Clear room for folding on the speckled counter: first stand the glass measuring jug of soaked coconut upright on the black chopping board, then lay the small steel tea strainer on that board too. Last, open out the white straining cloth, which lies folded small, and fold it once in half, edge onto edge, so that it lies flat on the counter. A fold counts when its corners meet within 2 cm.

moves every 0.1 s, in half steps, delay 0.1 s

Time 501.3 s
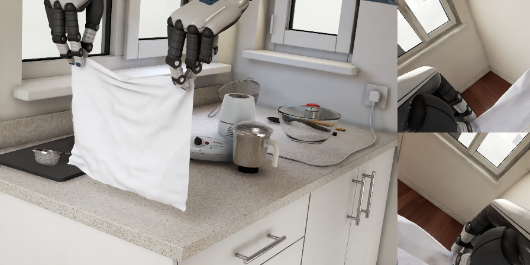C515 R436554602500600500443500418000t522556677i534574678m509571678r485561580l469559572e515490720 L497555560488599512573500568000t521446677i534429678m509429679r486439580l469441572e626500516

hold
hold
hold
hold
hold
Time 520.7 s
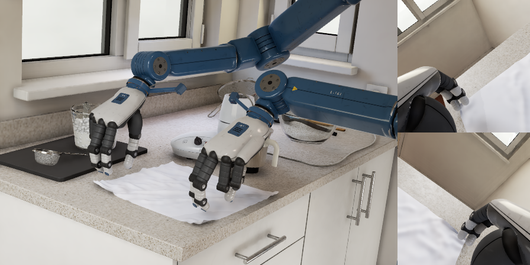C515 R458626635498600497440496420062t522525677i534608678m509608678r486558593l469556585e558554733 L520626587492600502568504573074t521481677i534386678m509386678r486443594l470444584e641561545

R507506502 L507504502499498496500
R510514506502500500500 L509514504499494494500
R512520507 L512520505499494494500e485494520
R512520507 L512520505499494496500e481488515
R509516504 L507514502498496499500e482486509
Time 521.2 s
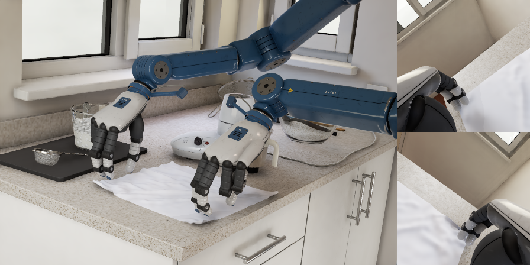C515 R459629636498600498440497420062t522525677i534608678m509608678r486558593l469556585e559555733 L521629587496600501565502576074t521481677i534386678m509386678r486443594l470444584e638557544

R507510502 L504510501500498498500e483486506
R504506501 L502506500e484484504
R502506501 L502506501e484484504
R502506500 L504504501e489490505
R502506501500500500500
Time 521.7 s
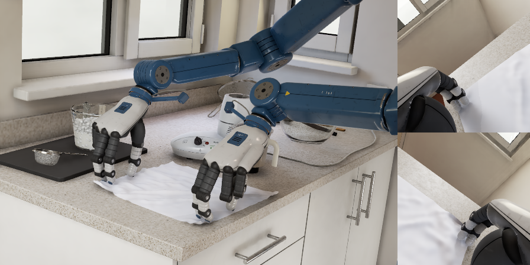C515 R460632636498600498440497420062t522525677i534608678m509608678r486558593l469556585e560556733 L522632588496600501564502577073t521480677i534386678m509386678r486443594l470444584e635554544

Lt500501500
L502502500498500500500
R504504499t499498500i500501500m500502500 Lt500503500i500499500m500499500
R501504496t499494499i500505500m500505500 L501502496t500506500i500495500m500495500
R498504492498500500500t499490499i500508500m500508500 L498502492t500511500i500492500m500492500
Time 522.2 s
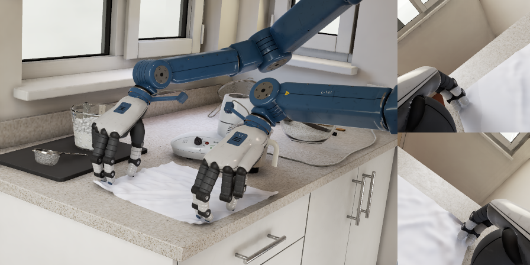C515 R460632636499600499440498420064t522524677i534609678m509609678r486558593l469556585e559555732 L522632588497600501564502577074t521481676i534385678m509385678r486443594l470444584e635553544

R496504491t499486500i500510501m500510500 L496502491t500515500i500490500m500490500
R496502491t499483500i500510500m500511500 L496502491t500518499i500490500m500490500
R496502493t499481500i500510500m500511500 L498502490t501519499i500490500m500490500e490490502
R498502492t499479499i500510500m500510500 L496502493t501518498i500490500m500490500e485484500
R498502492t500480498i500511500m500511500 L496500491t500511499i500490500m500486500
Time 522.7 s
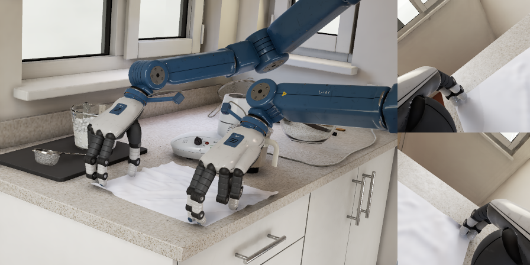C515 R457632633499600499440499420100t521503676i534625678m509625678r486558593l469556585e557556730 L520632585497600500564502577114t522506676i534369678m509371677r486443594l470444584e634552544

R498500492t500484498i500509500m499514500 L495500489t500503500i500493500m500485500
R498500490500500500500t501489498m499514500 L498500490502500500500t500498501m499489500
R498500490t501495499m499510500 L498500492t500496502i500499500m499493500
R499500494t501508502 L498500492t500496501
R500498498t500511503m500503500 Lt500496501m500498500
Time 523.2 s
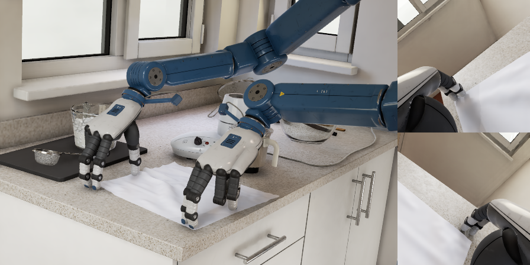C515 R456633631499600498440498420132t521485674i534636678m508640678r486558593l469556585e556557728 L518632583497600500564502577132t521511676i534360678m508355678r486443594l470444584e633550543

R502492500t500510502m501501500 L502494500t500495501i500501500m500501500
R502484500m501499500 L502484500t500493502i500504501m500505501r500500497l500500498e501506510
R502470500t500507501i500498500m500496500r500500498l501500498 L502470500t500491502i500505501m500506501r500500496l501500496e505514511
R504460499t500508501i500496500m500494500r500500496l501501496 L504462501m500505500r500500496e507516513
R504468501t500499500i500501500m500498500r500500501l500500501 L504472501r500500496l501499496e503512512
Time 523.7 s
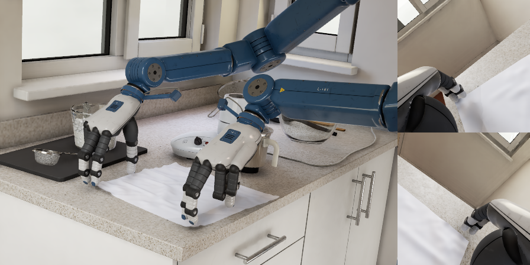C515 R455629630499600498440498420117t521499677i534634678m509639678r486558592l470556583e555556728 L518629582497600501564501577118t522501678i534364679m508359678r486443590l470444581e634551543

R504486501m500498500 L505488503t500508498i500497499m501499499r500500504l500500504
Rt500496499l500500502 Lt500508498i500495499m501499500r500500503l500501504
Rm500499500l501500500 Lm500499500r500500503
Lr500500502l500500501
hold
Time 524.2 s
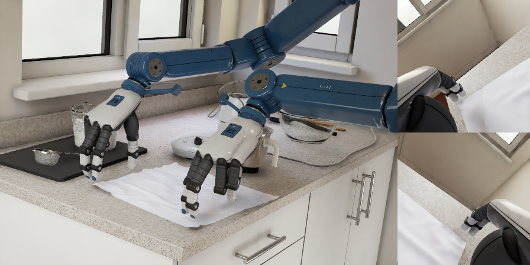C515 R456627630499600498440498420118t521497677i534636678m509636678r486558594l470556585e555555729 L518626583497600501564502577126t521507677i534360678m509360678r486443592l470445584e635553543

R507494504t500503500i500499500m500497500 L505496505t500498500i500503500m500503500
R514492515502502500500t500506500i500495500m500494500 L514492513500502498500t500494500i500506500m500506500e502510516
R523490525t500509500i500492500m500491500 L520490522500504498500t500491500i500509500m500509500
R528492530502504500500t500510500i500490500m500490500 L523490527500506498500t500490500i500509500m500510500
R529494532501504498500t500511500i500490500m500490500 L523494527500506498500t500490500i500510500m500510500
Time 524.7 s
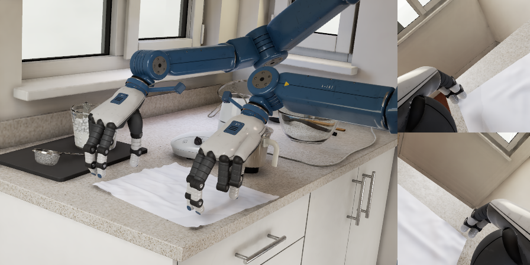C515 R458625634499600499439499421102t522505677i534629678m509628678r486558594l470556584e557554732 L520625586498600501566501575110t522499677i534369678m509368678r486443594l470444584e636555544

R529496532503504497500t500511500i500490500m500490500 L523496527499506496500t500490500i500510500m500510500
R529496532t500511500i500490500m500489500 L523498525499506496500t500490500i500510500m500510500
R529500532t500510500i500490500m500489500 L521498526t500490500i500510500m500511500
R528500530t500510500i500490500m500489500 L520502524501504498500t500490500i500510500m500511500
R526502529t500509500i500489500m500490500 L520504524t500490500i500511500m500511500
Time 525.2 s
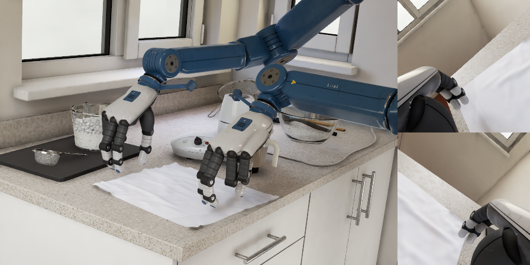C515 R466625643500600500437500422068t522522677i534612678m509610678r486558594l470556584e565553738 L526625593500600500569500572076t522483677i534386678m509385678r486443594l470444584e638557545

R526506529t500509500i500489500m500495500 L522506523t500491500i500511500m500510500e498504509
R523510525t500502500i500495500m500495500 L520510522t500491500i500505500m500505500
R520514522t500502500i500497500 L517514518500502500500t500491500i500505500m500505500
R514516515t500499500i500498500m500499500 L512516514t500497500i500504500m500504500e494498508
R509518510t500505499i500496499m500499499r500500498l500500498 L508518506t500501500i500501500m501500500e488490503
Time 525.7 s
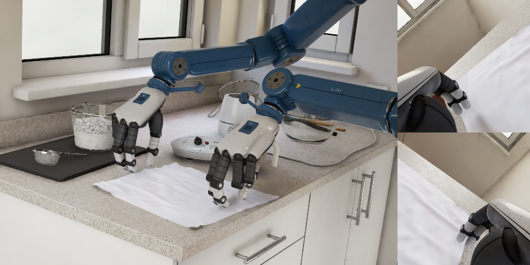C515 R471628649500600500437501422049t522530677i534601678m509600678r486558594l470556584e572553743 L530628598500600501570499571049t522468677i534398678m509398678r486443594l470444584e639559546

R503516503t500501500i500499500m500499500r500499500l500499500 L505516503t500497499i500502499m500502499r500500499l501500499e486486502
R502512500t500501500l500500501 L502512501t500498500i500501500m500502500r500499500l501500500e488488501
R504508499500502500500t500504500i500497500m500498500r500500499l500500499 L502508501t500498500m500501500e491492504
R504506501t500501500i500501500m501500500r500500501l500501500 L504506499t500495499i500503500m500502500r500499497l500500498
Rr500500501l500500501 Lt500499500i500499500m500500501r499500500l500500501
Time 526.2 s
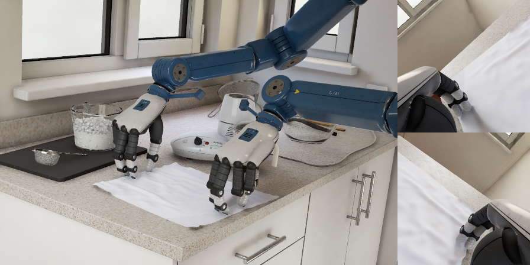C515 R471632650501600500436501423043t522534676i534597678m509599678r486557593l470555584e573554742 L530632599500600501570499571045t522467677i534401678m509400678r486443594l470444584e637557545

Rm500501500 Lt500501500i500499500r500501501l500500501
L502502501m500499500
Ri500502500
hold
Ri500503500
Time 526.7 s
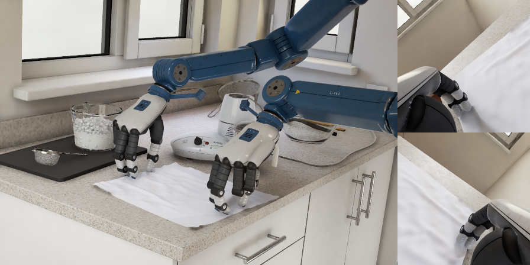C515 R471632650501600500436501423045t522533676i534599678m509600678r486557594l469555585e573554742 L531632599500600500571500571044t521466676i534401678m509400678r486443594l470444585e637557545

Rt500502500i500499500m500498500 Lt500499500i500501500m500502500
R505502503t500504500i500497500m500496500 L505502503t500496500i500504500m500504500
R508502506m500496500 L508500506m500504500
R511502510t500505500i500497500m500496500 L510500508t500496500i500504500m500504500
R511502510t500504500i500497500m500496500 L510502508t500497500i500504500m500504500
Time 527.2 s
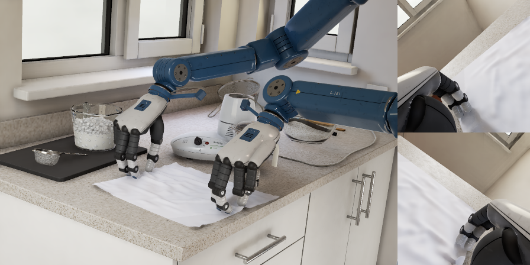C515 R472632651501600500436501423038t522536676i534596677m509596678r486557594l469555585e573554742 L531632600500600501571499571037t521463676i534404678m509404678r486443594l470444585e638557545

R511502510t500503500m500496500 L510502508t500497500m500504500
R511502510t500503500i500497500m500496500 L512502507t500498500i500504500m500504500
R511502510i500497500m500496500 L512502507t500498500m500504500
R511502510t499502500m500496500 L512502507t500498500i500504500m500504500
R511500510t499502501i500497501m500496501 L510500508t500498500i500503500m500504500
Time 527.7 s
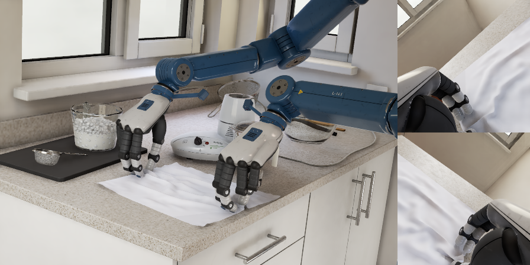C515 R474632653501600500436501423026t522544676i534592677m509589678r486557594l469555585e576553744 L533632601500600501570500571026t522458676i534410678m509411678r486443594l470444585e638558545

R511500510i500497501m500496501 L510500508t500498500i500504500m500504500
R510502508t500503500i500496500m500495500 L510502508t500498500i500504500m500504500
Rt500505500i500494500m500494500 Lt500497500m500504500
Ri500495500m500494500 L505502503i500504500m500505500
Rt500504500i500495500m500494500 Lt499497500m500505500
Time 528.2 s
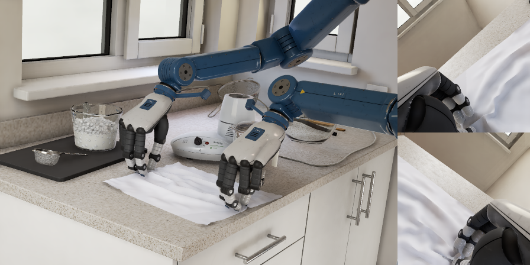C515 R475632654501600500436501423014t521548677i534585678m509581678r486557594l469555585e577553745 L534632603500600501570500571016t522454676i534415678m509418678r486443594l470444585e639559546

Rt500506500i500494500m500494500 L504502501i500504500m500505500
Ri500495500m500494500 Lt500497500i500504500m500505500
Rt500507500i500494500m500494500 Lt500497500i500504500m500505500
Rt500509499i500494500m500495499 Lt500497500i500504500m500505500
R502504501t500510499i500494500 Lt500497500i500505500m500505500
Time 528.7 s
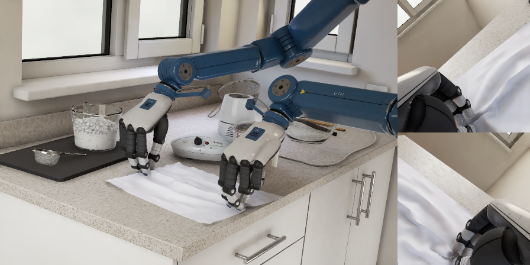C515 R475632654501600501436502423003t521551678i534577678m509572679r486557594l469555585e577553745 L534632603500600501570500571006t521450676i534421678m509426678r486443594l470444585e639559546

Rt500510498i500494499 Lt500496501i500505500m500504500
Rt500510499i500495499m500499500 Li500506500
R502504500t501507498i499498499m500498499r500500499l501500499 Lt500495500i500506500
Rt501511496i499496499m500496498r500501497l501501497 Lt500494500i499506500
Rt501514495i498495498m499495497r500500496l501501496 Lt500493500i499504499
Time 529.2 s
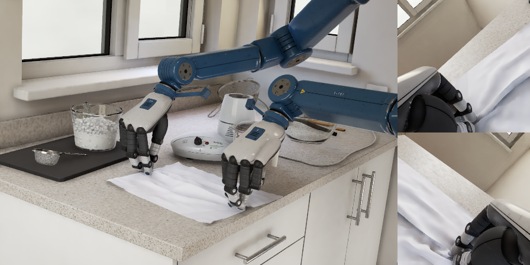C515 R475632654501600501437502423000t521556678i534571678m509570678r486557594l470555585e577553745 L534632603500600501570499571000t521446677i534427679m509430678r486443594l470444585e639559546

Rm499495498r500500496l501501496 Lt500493500
Rr500500496l501501496 Lt501495499
Rr500500496l501501497 Lt501491497i499504499m500503498r500499498l500500499
Rr500501496l500501497 Lt501487495i499505498m500505497r500500496l501500496
Rr500501496l500500497 Lr500500496l501499496
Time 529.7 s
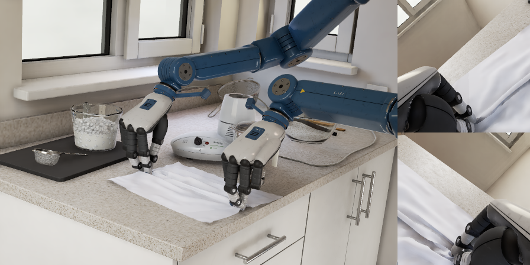C515 R475632654501600501436501423000t521559677i533571678m509569678r486557587l470557578e577553745 L534632603501600501571499571000t521442678i533432678m509430678r486443593l469444584e639559546

Rr499501496l500500497 Li499503499m499505498r500500496l501499496
Rr499501496l500501497 Lr500500496l501499496
Rl500501497 Lr500500496
Rr500502498l500501498 Lr500499496l500499497
R502500500 L503500497r500499496l500499497
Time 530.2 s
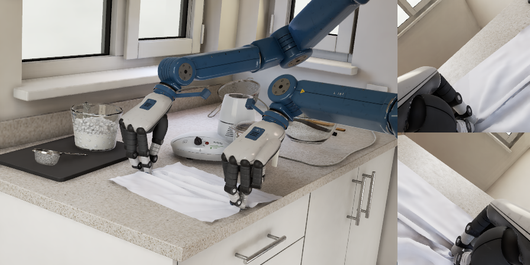C515 R475632654501600501436501423000t521559677i533571678m509569678r486558581l469559573e577553745 L534632603501600501571499571000t521442677i533432677m509431678r486443586l470443577e639559546

R502496500r500502499 L503498497r499499496l500499497e503510512
R504494499r499502499 L502496500r499499497l500499497
R504492501 L504492501500500500500r499498498
R504488501 L504488499r500498498l500499498
R502486501 L504486499
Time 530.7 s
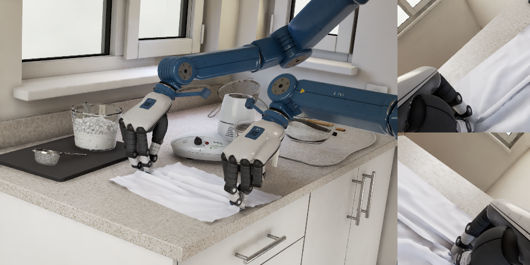C515 R475631654501600501436501423000t522560677i533570678m509570678r485561580l469559572e577553745 L535631603501600501571499571000t521442677i534431678m509430678r486441581l469441573e640560546

R502482501 L502484500r500498499e498502509
R502478501 L502478501e501506510
R504472499 L502472501
R504468501 L502468501
R504466501 L502468500e498504509
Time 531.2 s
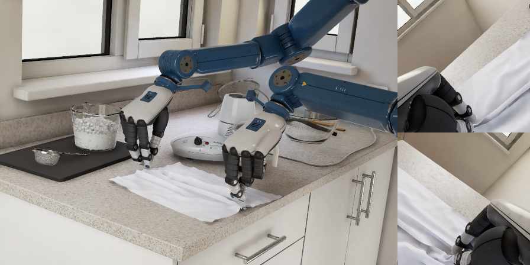C515 R475626654501600501436501423000t522560677i534571678m509570678r485561580l469559572e577551746 L534626603501600501570499571000t521442677i534431678m509430678r486439580l469441572e640560546

R502470500t499500500i500502500m500503500r500498504l501499503 L504470501e499506511
R502482500r500497508l501497507 L504482501t501498500i500496501m500496500r500502504l501502504
Rr500497509l501497508 Lr500503508l501503508
Rt500502499i500499499m500500499r500499507l501498506 Li500497500r500503509l501503509
Rt500503499 Lt501498499i500497500r500501507l501501507
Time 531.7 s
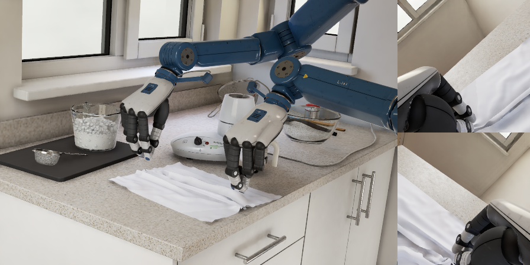C515 R475622654501600501436501423000t522560677i534574678m509572678r486557589l470556580e577549748 L534621603501600501571499571000t520442677i533430678m509427678r486442586l470444578e640561547

Rt500505498i499497499m500498499 Lt501498499i501497500r500501505
Rt500507498i499496499m500497499r500501497l500501497 Lr500500503l500500502
Rr500500496l501501496 Lt502496499i501497500m500501499
Rt500506498m500498499r500500496 Lt502495499
Rt500504498i499497499m500499499r500501497l500501498 Li500497500
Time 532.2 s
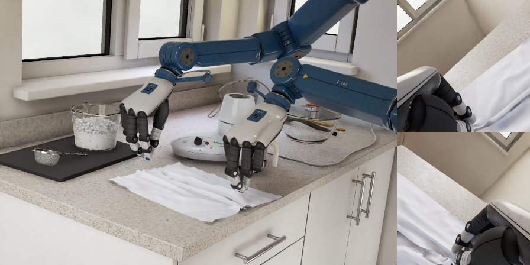C515 R475621654501600501436501423000t522561677i534573678m509572678r486558587l470556579e577549748 L534621603501600501571499571000t520443677i533431678m509427678r486443593l470444584e640561547

Rt500504499r500501499 Lm500501500
Rt500506498m500498499 Lt502496499i501497500
Rt500507498i499496499m500497499r500501498l501500499 Lt502497499i501496500m500501500
Rt500505498i499497499m500498499 Li501496500
Rr500500499 Li501496500r500500501
Rr500499501l500500501 Lt502496499i501497500
Rt500506498i499497499 Li501497500
Rt500507498m500498499r500501499l500501499 Lr500500499
Rr500501497l501501498
Rt500506498
hold
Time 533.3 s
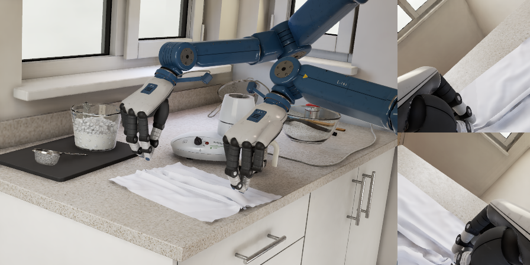C515 R475622654501600501436501423000t522561676i534573678m509572677r486559583l469558576e577549748 L534621603501600501571499571000t520443677i533431678m509427678r486443593l470444584e640561547

Rr500500501
Rl500500501
hold
hold
Rr499500499
hold
hold
Rl501500500
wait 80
R498496492t500505499i499498499m500499500 L496498493t502497499i501493502m500499500
R492496484500502502500t500493501i501508501m500509501r500499503l501499502 L487498483498498500500t501507500i502487502m500490501r500500501
R487496474499504502500t499477501i501526502m501524501r500498507l500499502 L481498476499496502500t501522501i502476503m500482501l501500501
R484500469499504502500t500474501i501528500m501530501r500499505l501497505 L479496472499496502500t501529500i501470499m500480499
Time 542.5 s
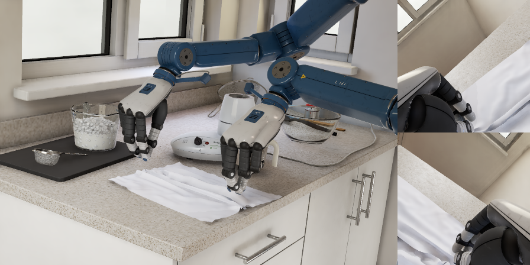C515 R473621652500600501436501423000t522557677i534578679m509578678r486558585l470557577e575550746 L532622600501600500570499572003t521446677i534423680m509420678r486443593l470444584e640560547

R481502466499504502500t500476500i499520499m500522500r500500503l501497505 L477498467499496502500i499477498m500478499l500500501
R480502464497504503500i499509498r500500503 L474502463499496502500
R481508466r500500503l501500502 L475510465499498502500e487486499
R482514470r500500503l500501502 L476514469
R486520477 L481520474
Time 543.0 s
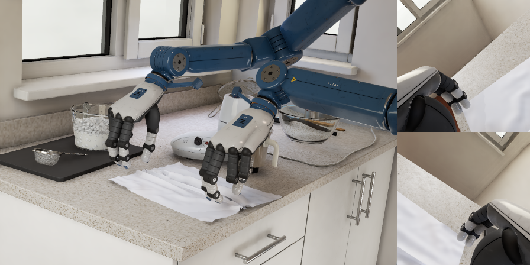C515 R467624643499600499433499425055t522529677i534605678m509605678r486558592l470554583e569554740 L525623591500600499568501573056t521472677i533395678m509395678r486443593l470444585e638558546

R491524482 L489524482e490488501
R496522491 L496524491e490488501
R501520496 L499520496
R502516500 L502516500e496498507
R504512499 L504512499e492492502
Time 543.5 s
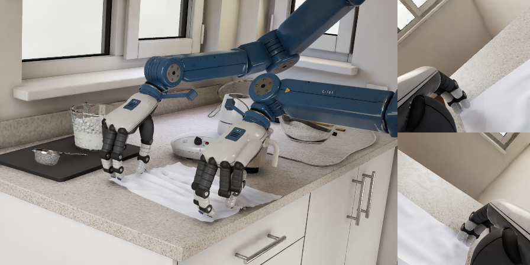C515 R465631639499600499433499425056t522528677i534605678m509605678r486558593l469555584e566557736 L522630587500600499568501573056t521472677i533395678m509395678r486443593l470444585e637556546

R502508500 L502508500e493492504
R502506500 L502506500e494498508
R502506501 L502504501
Rt500501499
hold
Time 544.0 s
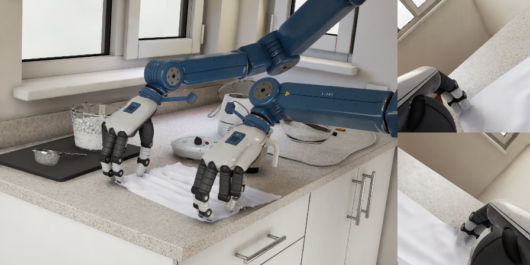C515 R465632639499600499433499425057t522527677i534605678m509605678r486558593l469555584e566558735 L522632587499600499568501573056t521472677i533395678m509395678r486443593l470444585e636556545

R502504501
hold
Rt499501500
hold
L504502501t501497500i500501500m500501500
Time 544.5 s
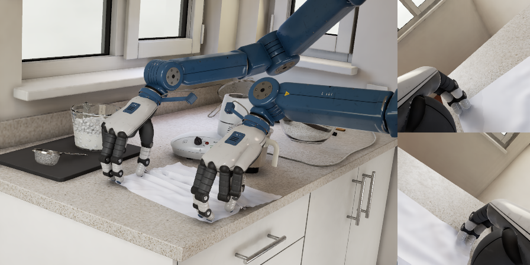C515 R465632639499600499433499425057t521527676i534605678m509605678r486558593l469555584e566558735 L522632587500600500568501573056t521472677i533395678m509395678r486443593l470444585e636556545

L507502502t501493500i500505500m500505500
L507502504497500503500t500490500i500508500m500508500
Rt499502501 L510502506t500488500i500510500m500510500
L510504506t501498500i500501500m500501500
L509504504t501495499i500502500m500502500r500500499l501500498
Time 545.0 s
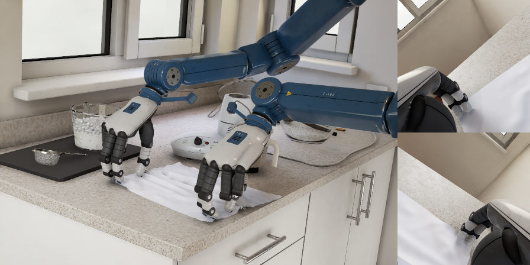C515 R465632639499600499433499425057t521527677i534605678m509605678r486558593l469555584e566558735 L523632589499600499568502573038t521464677i533405678m509404678r486443593l470444585e637556545

L507504504t501491498i500504499m500504499r500500496l501500496
L508504506
Rt500502499 Lr500500496l501499496
L504502501t501495499i500502500m500502500r500500496l501499496
Lr500500496
